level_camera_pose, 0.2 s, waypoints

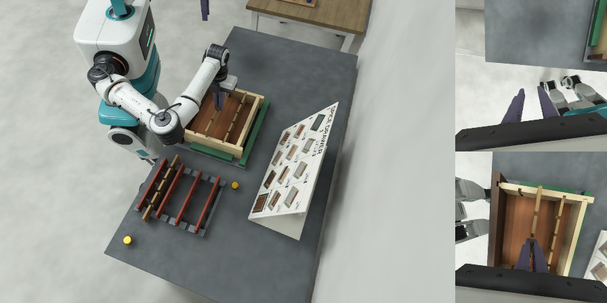R -33 906 743, 0 100 -1, 94 0 -35, 7. L -100 825 1217, 0 100 0, -13 0 -99, 34. Base. Camera 1021, 0 86 51, 100 0 0
R492727436500600499594500465007 L475706554500600500487500401034 B500500500

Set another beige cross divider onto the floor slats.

R492728436500600500594500465000
